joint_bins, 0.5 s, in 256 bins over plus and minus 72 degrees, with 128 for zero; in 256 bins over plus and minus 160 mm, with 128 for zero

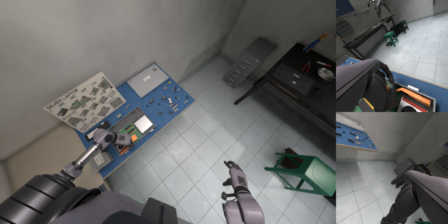R joints -52 27 136 1 -46 27, 230 -330 976, 0 0 -100, 100 0 0, 96, tips 15 -12 123, 26 105 124, 5 106 125, -16 106 122, -40 102 103. L joints -34 35 111 66 -64 -67, 185 320 848, -16 -1 -99, -37 93 5, 3, tips 15 -33 108, 22 -60 110, 5 -44 74, -11 -40 66, -27 -38 59. Torso joints 622. Base. Head 19 69. Camera 213 18 1709, 34 12 -93, 32 -95 0

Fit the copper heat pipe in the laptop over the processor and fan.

128 128 128 128 128 128 255 128 128 128 128 128 128 128 128 128 128 128 128 128 128 128 125 133 134 130 130 133 10 128 128 128 128 128 128 128 128 128 128 128 128 128 128 128 128 128 128 128 128 128
